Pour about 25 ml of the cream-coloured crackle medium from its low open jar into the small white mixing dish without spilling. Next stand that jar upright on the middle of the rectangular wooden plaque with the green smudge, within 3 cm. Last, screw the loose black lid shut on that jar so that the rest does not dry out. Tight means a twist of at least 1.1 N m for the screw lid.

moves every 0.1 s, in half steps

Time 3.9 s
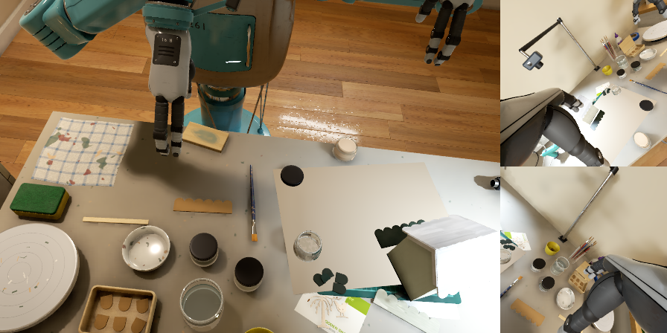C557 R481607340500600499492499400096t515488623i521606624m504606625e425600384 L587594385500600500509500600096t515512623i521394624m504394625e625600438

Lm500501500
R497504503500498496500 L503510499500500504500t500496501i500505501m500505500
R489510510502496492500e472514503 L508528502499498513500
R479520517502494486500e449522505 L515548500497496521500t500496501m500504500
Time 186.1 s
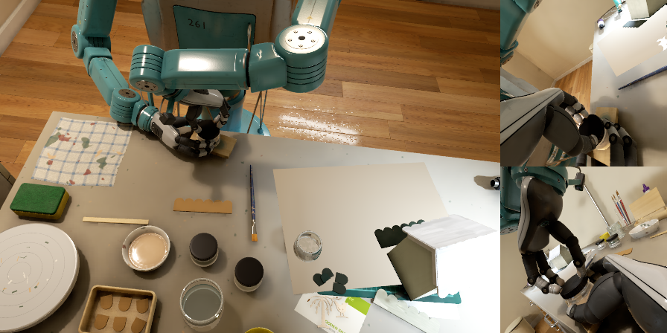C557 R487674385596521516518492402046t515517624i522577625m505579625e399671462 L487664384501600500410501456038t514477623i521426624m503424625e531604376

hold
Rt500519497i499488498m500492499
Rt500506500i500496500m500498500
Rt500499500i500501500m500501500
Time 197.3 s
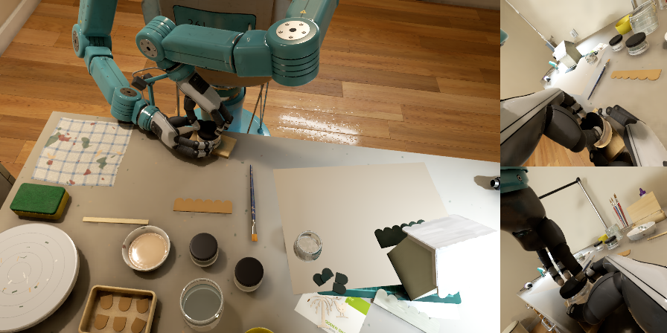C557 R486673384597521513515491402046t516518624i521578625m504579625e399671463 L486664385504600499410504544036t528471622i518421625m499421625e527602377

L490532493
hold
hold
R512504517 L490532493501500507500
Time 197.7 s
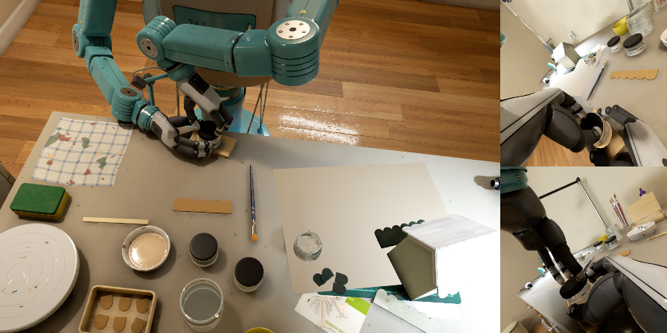C557 R486673384597521513515491402046t516518624i521578625m504579625e399671463 L486664385504600499411504546035t528471622i518421625m499421625e527602377

L491532491501492507500
R509504518 L492532490502488505500
L492532490502488505500
L493532492502494505500
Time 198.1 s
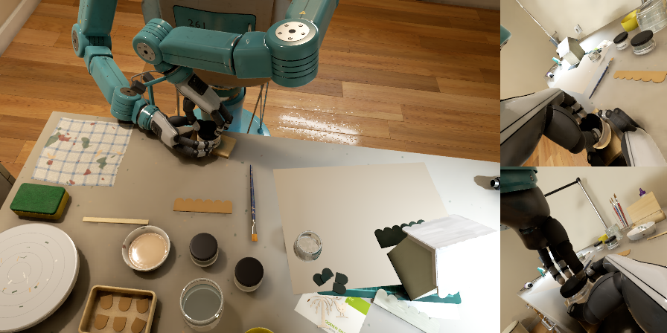C557 R486673385597521513515491402046t516519624i521580625m504581625e399671463 L486664384504600500407504536037t524472622i518422625m500420625e527603377

hold
hold
R512504517 L493532492500496504500
L493532492500488504500
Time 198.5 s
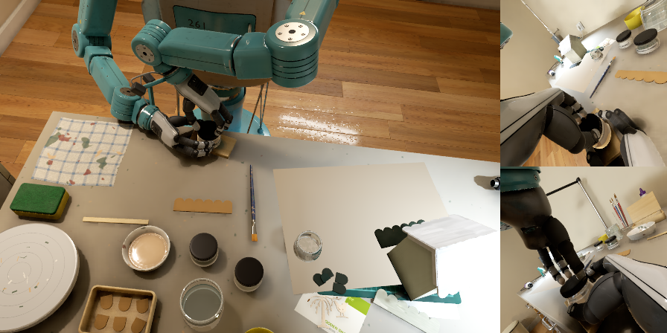C557 R486673385597521513515491402046t516519624i521580625m504581625e399671463 L486664384504600500406503533037t522472622i519421625m500420625e527603377

R513504519 L493532492500484504500
L493532490500484504500e497512501
hold
R514504517
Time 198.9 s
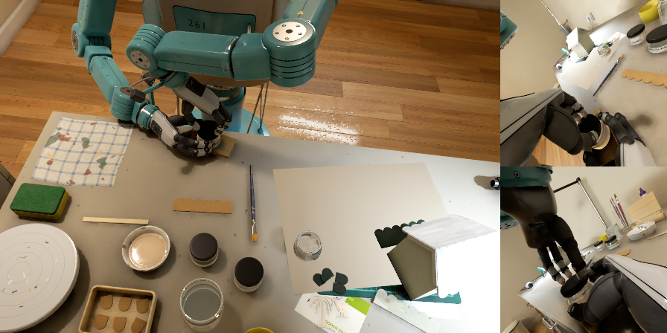C557 R486673385597521513515491402046t516520624i521580625m504581626e399671464 L485664383504600501403504522038t518472622i519421625m501418625e526603377

hold
hold
L496532494499496506500
R511504518 L497530492499490506500
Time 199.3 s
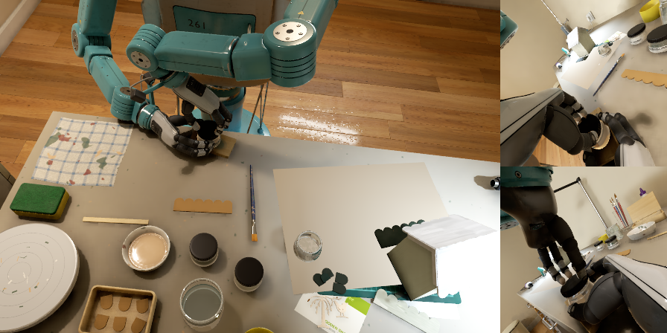C557 R486673385597521513515491402046t516520623i521580625m504581626e399671464 L485664383504600501402504521038t518473623i520421625m501418625e526603377

L498530490500488504500
R511504518 L497530492498490504500
L497530492498494504500
hold
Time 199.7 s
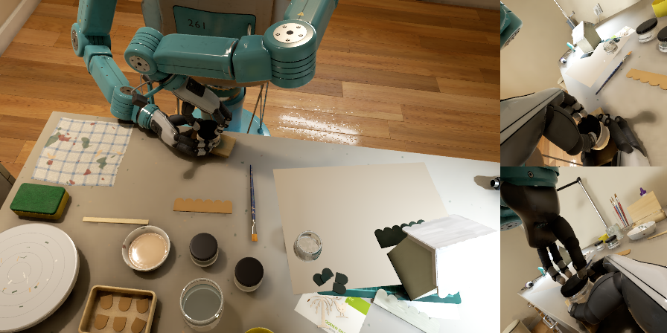C557 R486673386597521514516491402046t516520623i521581625m504582626e398671464 L485664383504600501401504513038t515473623i520422625m501419625e526603377

hold
hold
R509504513 L498530490497496505500
L501530489498492504500
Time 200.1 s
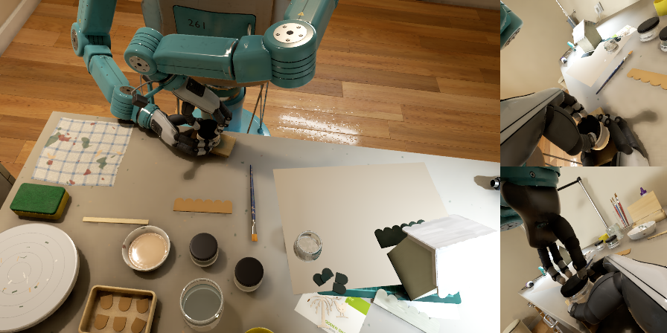C557 R486673386597521514516491402046t516520623i521581625m504582626e398671464 L485664383504600501401504511038t514473623i520422625m501419625e526603377

R508504512 L501530489498490504500
L501530489498492504500
hold
L500530491497498503500
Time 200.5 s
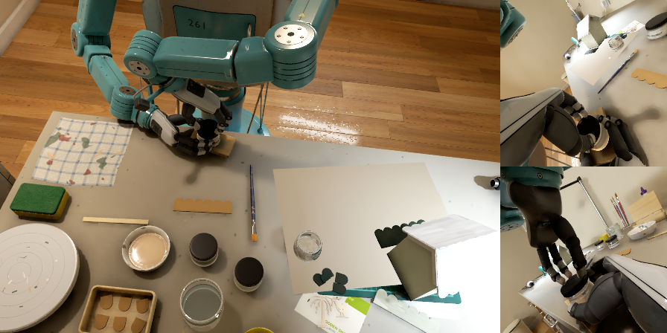C557 R486673386597521514516491402046t516520623i521581625m504582626e398671464 L486664383504600502400504505038t512474623i520423625m502419625e526604377

hold
hold
L500530491498498504500
R508504515 L500530491498494504500
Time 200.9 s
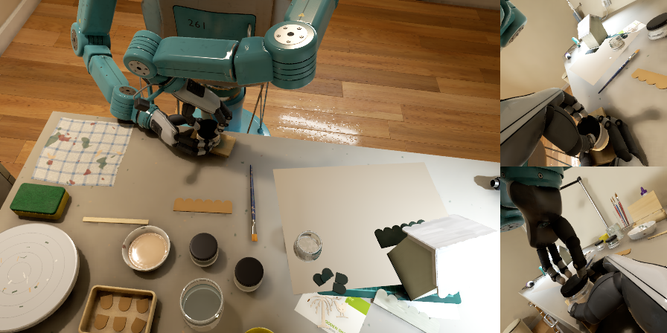C557 R486673386597521514516491402046t516520623i521581625m504582626e398671464 L486664383504600502400504504038t512474623i520423625m502419625e526604377

L499530488498492504500e500508500
R510504516 L499530488497492503500
L498530490497494503500
hold
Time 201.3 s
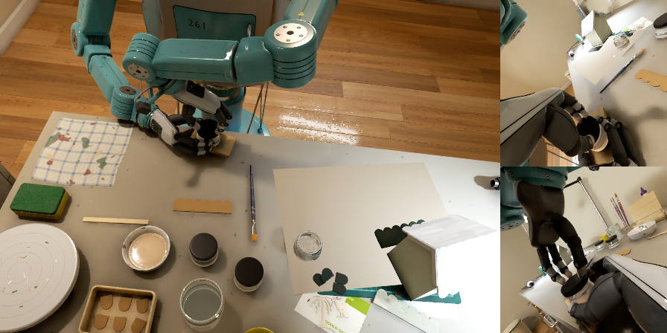C557 R486673386597521514516491402046t516521623i521581625m504582626e398671464 L486664382504600502400504499037t510474622i521424625m502419625e526603377

hold
L498530490498496504500
R509504518 L498530490498492504500
L498530490496488505500
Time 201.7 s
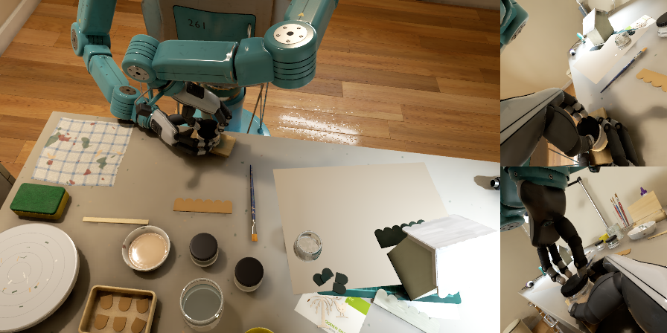C557 R486673386597521514516491402046t516521623i521581625m504582626e398671464 L486664382504600503400504497037t509474622i521424625m502419625e526604377

R511504518 L498530490496488505500
hold
hold
L498530490497494503500
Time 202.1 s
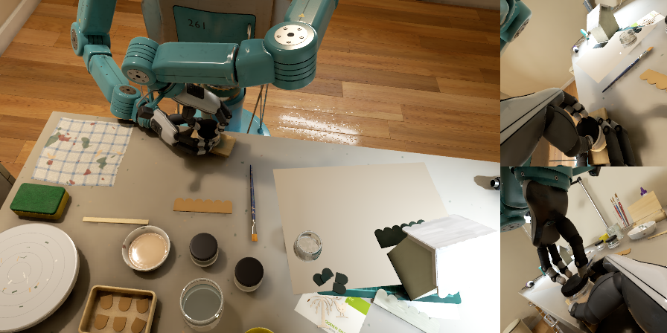C557 R486673387597521514516491402046t515521623i521581625m504583626e398671464 L486664382504600503400505492037t507474622i521425625m502419625e527604377

R511504518 L497530488497490503500
R510504520 L497532488497490503500
L499532488497490503500
hold
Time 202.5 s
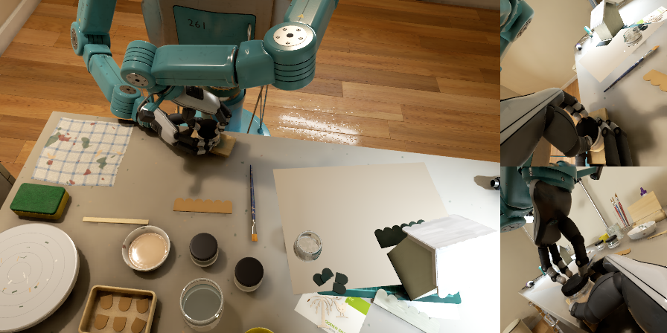C557 R486673387597521514516491402046t515522623i521582625m504584626e398671465 L486664382505600504401506486037t505473622i521425625m502418625e526605377

L498530490494496504500
R511504518 Lt512482496
hold
hold
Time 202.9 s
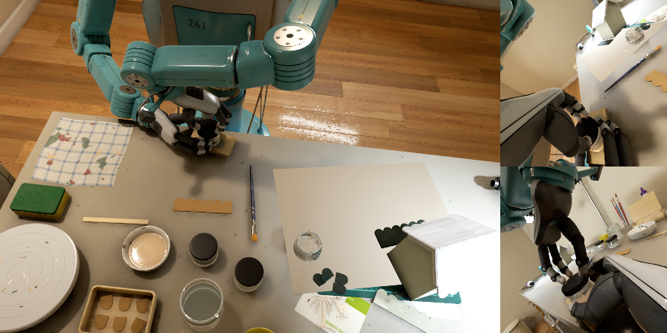C557 R486673387597521514516491402046t515522623i521583625m504584626e398671465 L486664382505600503401506485036t505473622i521425625m503418625e526605377

R513504519 L498530490497494503500
L497532488497492503500
R515504520 L497530488495490502500
R514504522 L497530488495490502500
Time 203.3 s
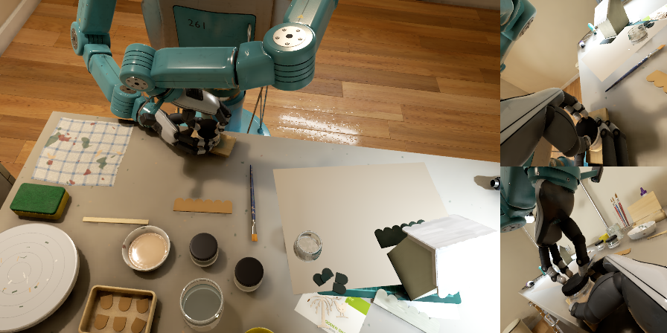C557 R486673387597521514516491402046t515523623i521583625m504584626e398671465 L486664381506600504402506481036t503472621i521424625m503417625e526605377

hold
R515504520
hold
hold
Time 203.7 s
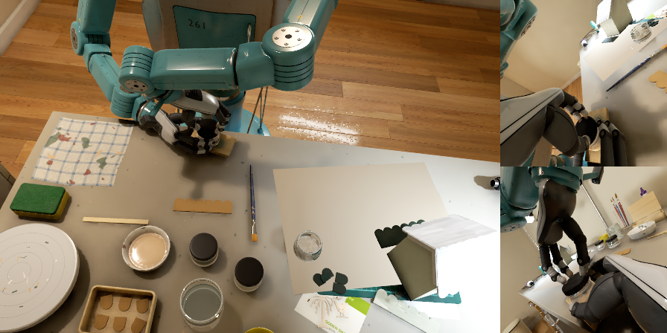C557 R486673387597521514516491402046t515523623i521583625m504585626e398671465 L486664381506600505402507479036t503471621i521424625m503416625e526605377

R513504515 L501528494494504504500
R512504512 L502528496494510504500
R509504509 L502526501494512504500
R508504506 L502526501495512502500
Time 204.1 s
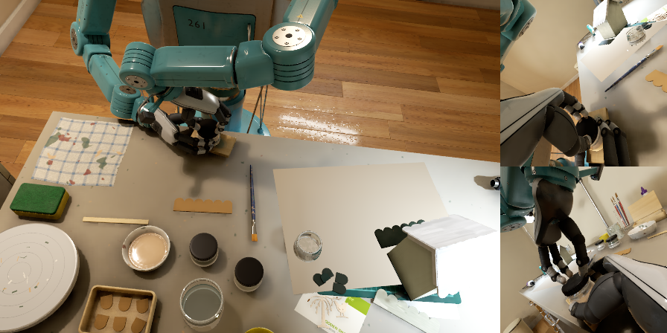C557 R486673387597521515517492402046t515522623i521583625m504584626e398671464 L486664382505600503401506485036t505472622i522424625m503417625e526605377

L503526499497508503500
hold
hold
L499528497
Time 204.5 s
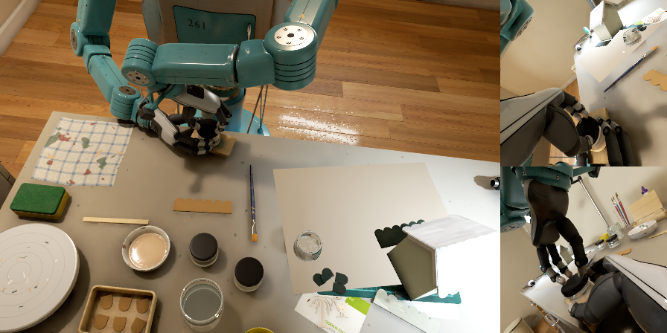C557 R486673387597521515517492402046t515521623i521581625m504583626e398671464 L486664382505600503401505488037t507474622i522425625m503419625e527604377

hold
R506504507 L499520497t509484496i499514497m501512498e495500502
R504504502 L501508498t509495500i499507499m501510499e497488501
R503504499 L501500498t507507502i499499500m501505500e497486501
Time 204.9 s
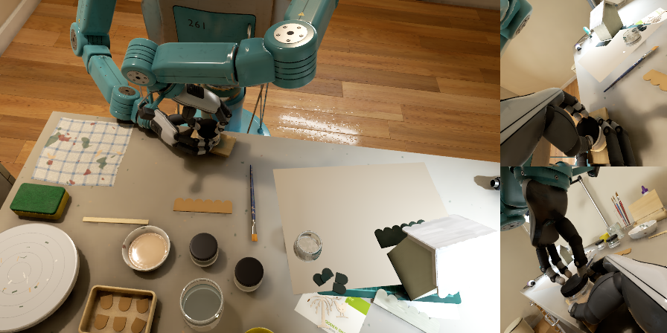C557 R486673387597521516518492402046t516520623i521580626m505582626e398671464 L486664382504600503401505488037t508474622i522426625m503419625e526603377

L501492498t507511502i499496500m501503500e500486500
Rt501524495i499479496m500485497 L501492498t507511502i499495501e500488500
Rt501525495i499482497m500488498 Lt503507501m501501500
Rt501527494 Lt501502500i500499500
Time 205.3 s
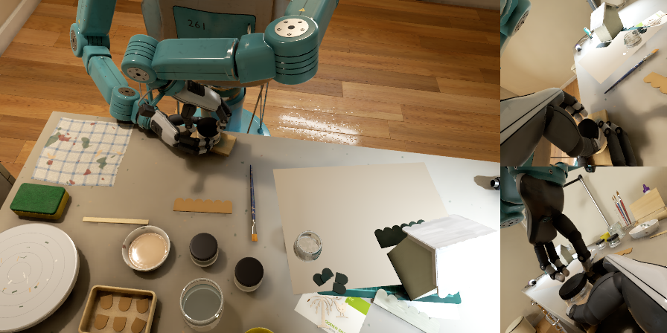C557 R486673387596521517519492402046t516516624i521576625m505578626e398671463 L486663382504600502401504488049t516485625i521421626m504422625e527600377

L500500500
hold
L501500503500498500500t499502500i500498500m500497500
L504502511500488500500t499506500i500494500m500494500
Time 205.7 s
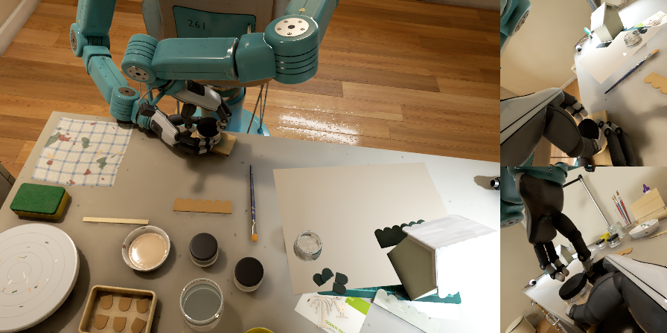C557 R486673387596521517519492402046t516516624i521577626m505578626e398671463 L486662382504600501401504488049t516485624i521421625m504421625e527600377

L504502520499478502500
L505504522499478502500
L503508517499480502500
L502512510
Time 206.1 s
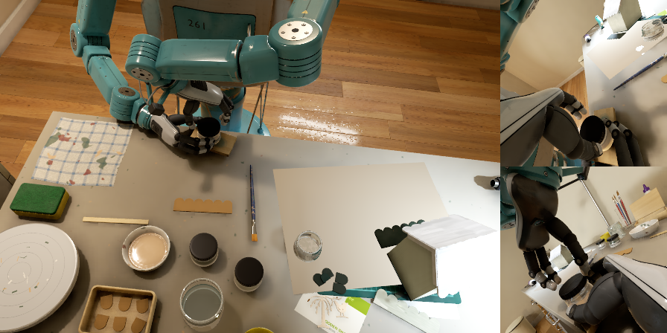C557 R486673387596521517519492402046t516516624i521577626m505578626e398671463 L487663386503600501404503473060t515491624i521416625m504416625e528602376

L501512503502496501500
L500510500
hold
Rt500528493
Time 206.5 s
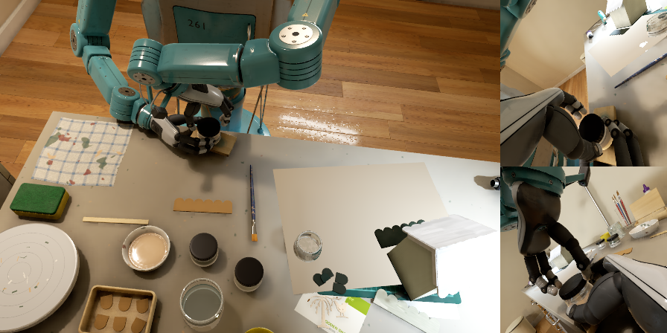C557 R486673387596521517519492402046t516516624i521577626m505578626e398671463 L487665387503600502404503471060t515491624i521416625m504416625e529603376

L500500500
hold
Lt500494500i500505500m500505500
Rt500527493 L499500502
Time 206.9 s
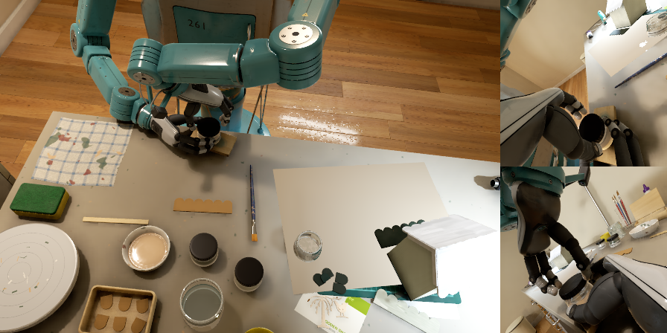C557 R486673387596521517519492402046t516516624i521577626m505578626e398671463 L487665387503600502404503471058t515490624i521417625m504417625e529603376

Lt500494500i500505500m500505500
Lt500496500i500505500m500505500
Rt500526494 Lt500501500i501500500m500505500
Lt500499500i500501500m500501500
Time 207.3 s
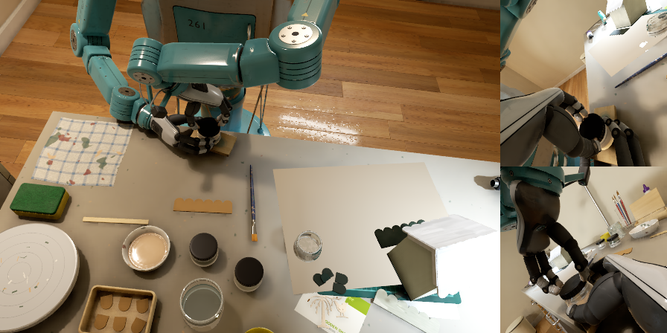C557 R486673387596521517519492402046t516516624i521577626m505578626e398671463 L487665387503600502404503471050t515486625i521420625m504423626e529603376

Lt501489499i500507499m500502499
Lt501478496i499514498m500506498
Rt499527493m500489497 Lt502472494i499518497m500509498
L502502501t502478496i499514498m500507499
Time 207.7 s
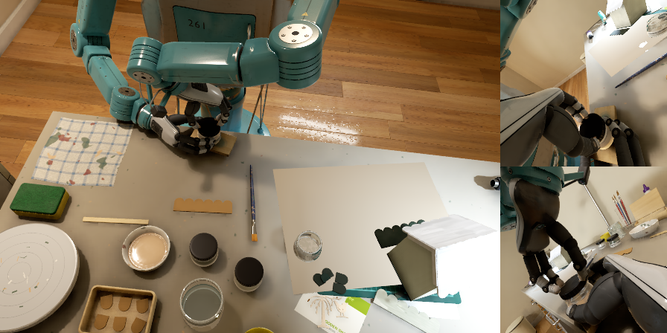C557 R486673387596521517519492402046t516516624i521577626m505578626e398671463 L487664387503600502404503471039t515480624i521426625m504424625e528602376

L502506501t501484497m500507499
Lt501485497i500511498m500507499
Rt499526494 Lt501484496m500508498
Lt502483496i500512498
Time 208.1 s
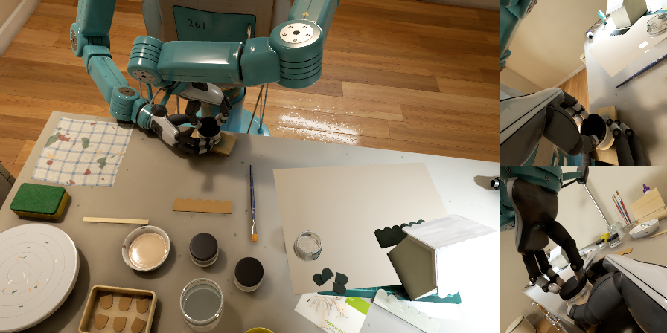C557 R486673387596521517519492402046t516516624i521577626m505578626e398671463 L487664387502600502404503471037t515478624i521427625m504425625e529602376

Lt502482495
Lt502481495i500513497m500508498
Lt502479495i500514497m500509498
L500508500
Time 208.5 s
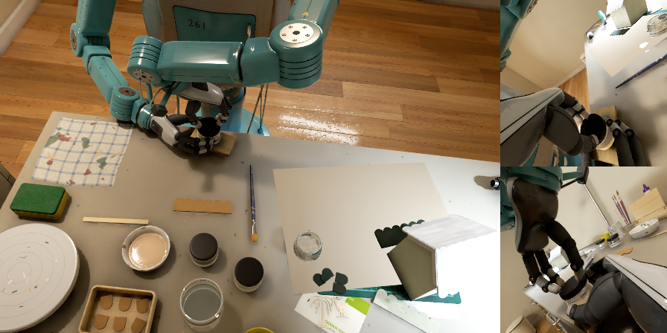C557 R486673387596521517519492402046t516516624i521577626m505578626e398671463 L487664387502600502404503471037t515478624i521427625m504425625e529602376

L500514500t502477493i500515496
L500520500
Rt499527494 L500524500
L500528500e499528502
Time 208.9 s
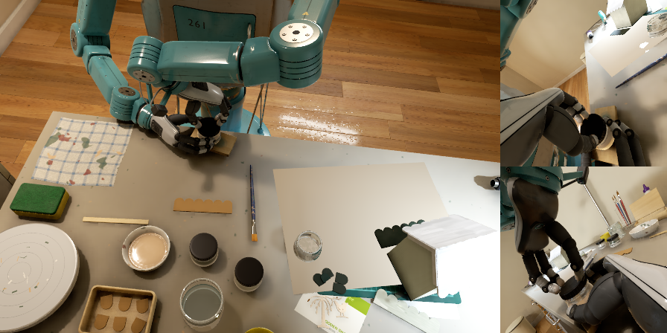C557 R486673387596521516518492402046t516516624i521577626m505578626e398671463 L487664387502600502404503471037t515478623i521427625m504425625e529602376

L500530500
hold
hold
R502504501 L500530500500508500500
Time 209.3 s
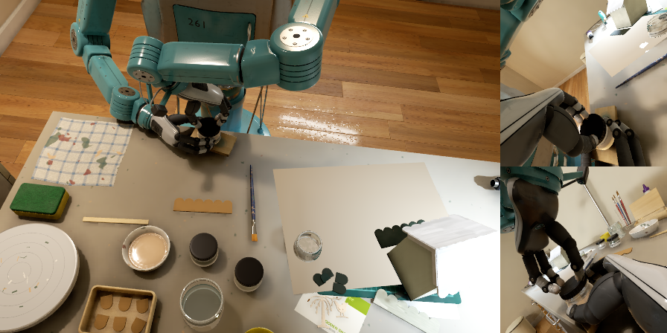C557 R486673387596521516518492402046t516516624i521577626m505578626e398670463 L487664387503600501404503471037t515478623i521427625m504425625e529604376

R501504503 L500530500500516500500
R503504503 L498530499499520502500
R503504503t499527493m500489498 L499530497501520503500
L499530497
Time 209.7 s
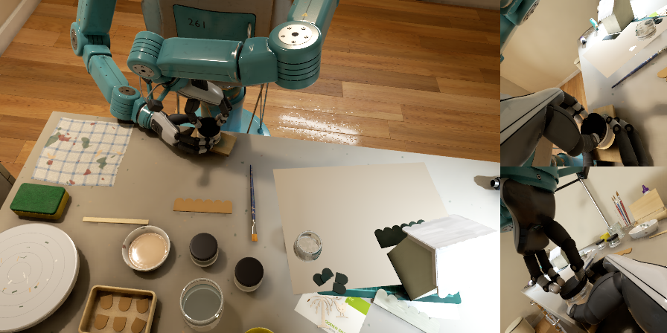C557 R486673387597521516518492402046t516517624i521578626m505579626e398670464 L487664388502600501402502482037t519477623i520426625m503426625e528604377

R503504503
hold
hold
R504504506 L500530496499510502500
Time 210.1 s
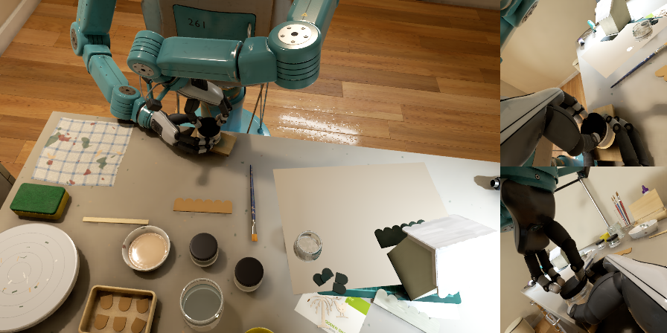C557 R486673387597521516518492402046t515518624i521578626m504579627e398670464 L487664388502600501401502484037t520477623i520425625m503426625e528604377

R505504509 L500530496499518502500
R507504510 L498532495501522503500
R507504510 L499532493501520503500
R507504510 L499532493499514502500
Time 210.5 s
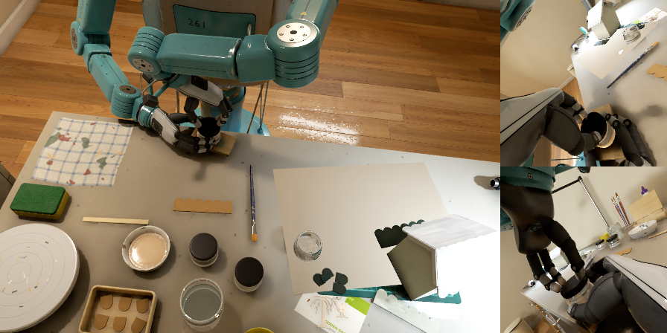C557 R486673388597521515517492402046t515519624i521579626m504581627e398670465 L487664388502600501400502494036t522476623i519424625m502426625e528603377

Ri500479496m500486497
hold
hold
R508506510 L500530491500510504500
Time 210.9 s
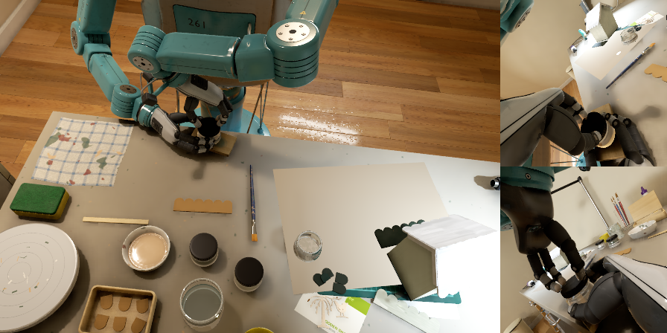C557 R486673388597521515517492402046t515519624i521580626m504581627e398670465 L487664388502600501400502496036t523476623i519424625m502426625e527603377

R509506513 L498530490500516504500
R511506514 L498530490500520504500
R511506514 L498530490500520504500
L497530488
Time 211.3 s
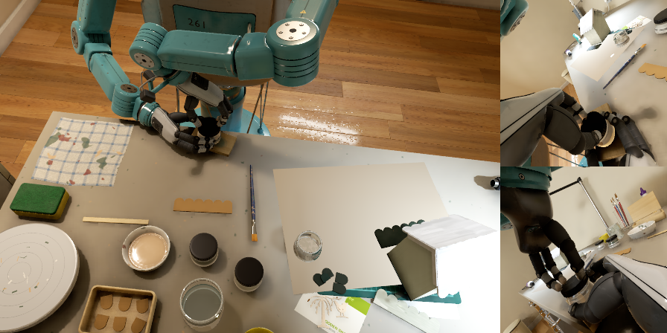C557 R486673388597521514516491402046t515520624i521581626m504582626e398670466 L487664388502600501400502505036t524475623i518424625m502426625e527602377

Rt502521495i500475495m501482496
hold
hold
R513504515 L499530488498512504500e503518499
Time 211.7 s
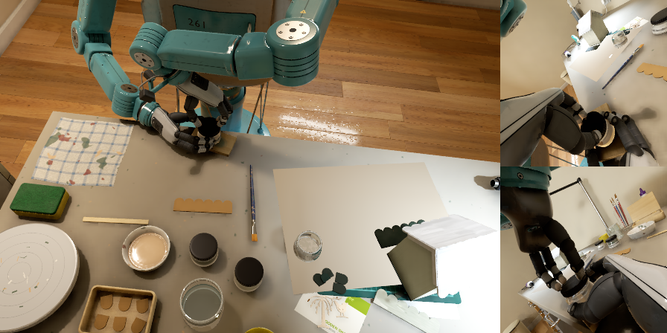C557 R486673388597521513515491402046t516520624i521581626m504582626e398670466 L487664388502600502400502506036t524475623i518423625m501426625e527602377

R512504517 L498532490498518504500e505524498
L498532490498522504500e505522498
R512504517 L498532490498520504500t494480495e504518500
L498532490500516504500
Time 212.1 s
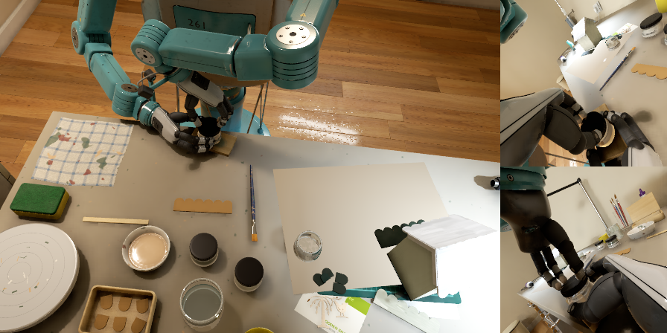C557 R486673388597521513515491402046t517520624i521581626m504582626e398670466 L487664388502600501401502515036t525475623i518423624m501426625e527604377

L496532489500510504500
L497532488
hold
hold
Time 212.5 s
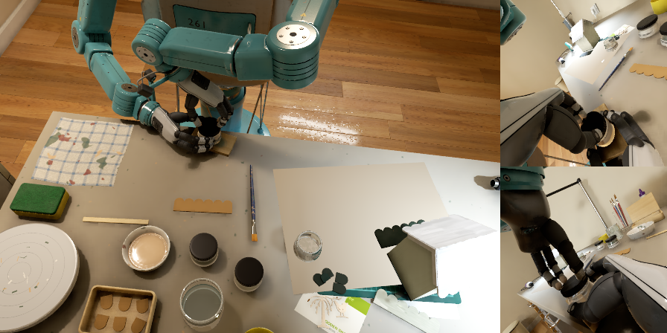C557 R486673388597521513515491401046t517520624i521581626m504582626e398670466 L487664388502600501402502517036t526475623i518423624m501426625e527604377

L496532489500510504500
R515506516 L494532489500512504500
L494532489499514506500
L492532490499514506500
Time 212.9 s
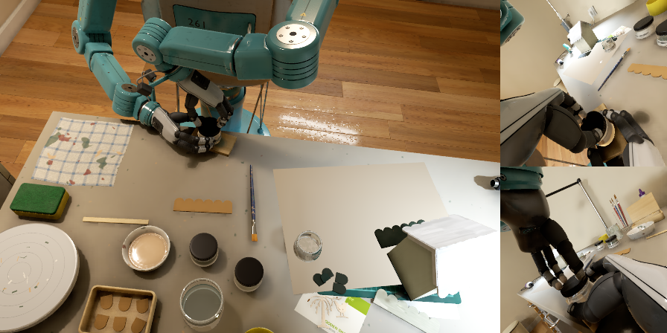C557 R486673388597521512515491401046t517520624i521581626m504582626e398670466 L487664389502600501402502521035t527474623i517423624m501425625e527604377

R515506516
hold
hold
L494532489499512506500
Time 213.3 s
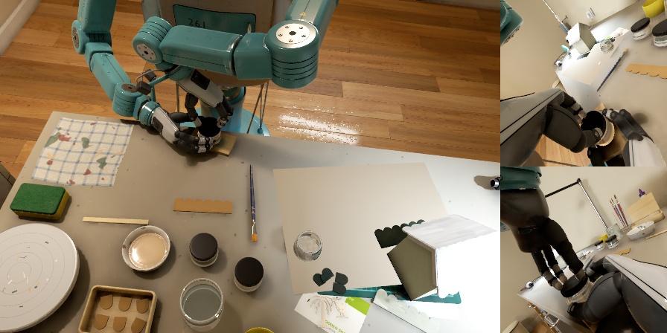C557 R486673388597521512515491401046t517520624i521580625m504581626e398670466 L487664389502600501403502522035t527473623i517422624m501425625e527604377

R514508517 L494530489499516506500
L492530488500518504500
L492530488500518504500
hold
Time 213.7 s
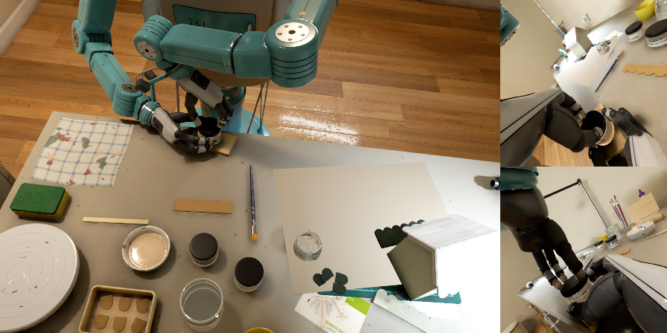C557 R486673388597521512514491401046t517520624i521581625m504581626e398670466 L486664389503600501404502529035t529473623i516421624m500425625e527603377

hold
L493530486499514506500
R516508518 L492530488499518506500
L492530488499518506500
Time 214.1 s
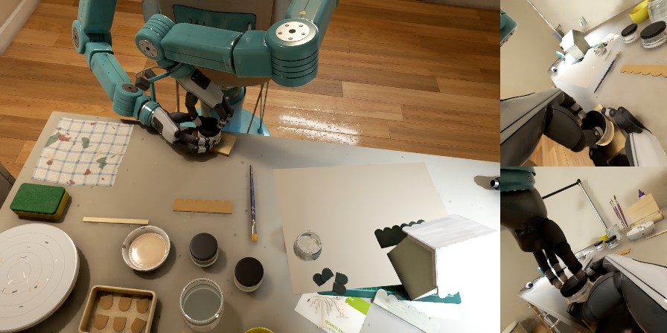C557 R486674388597521512514491401046t517520624i521581625m504581626e399670466 L487664389503600501406502533035t529473623i516421624m500425625e527603377

L492530488499516506500
L492530488499514506500
hold
hold
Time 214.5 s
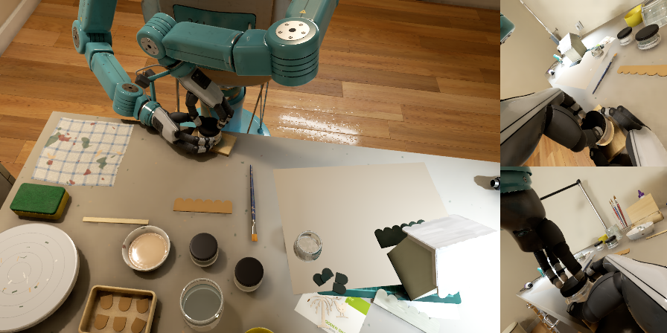C557 R486674388597521512514491401046t518520624i521581625m504581626e399670466 L487664389503600500407502537035t529473622i516421624m500425625e527602377

L491530487502512505500
R516508518 L490530489502516505500
L492530490499520506500
L492530490499520506500
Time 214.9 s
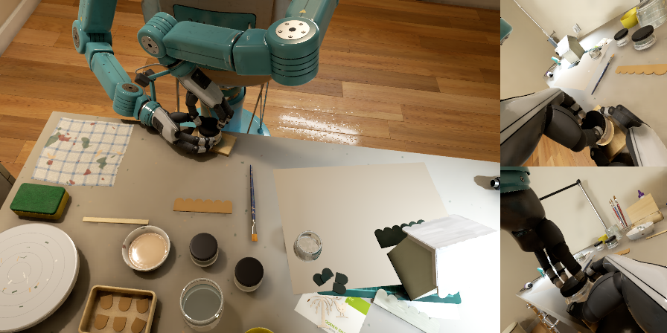C557 R487674388597521512514491401046t518520624i522580625m504582626e399670466 L487664389503600500409502541035t529472623i516421624m500425625e527602377

hold
R508508512
hold
hold
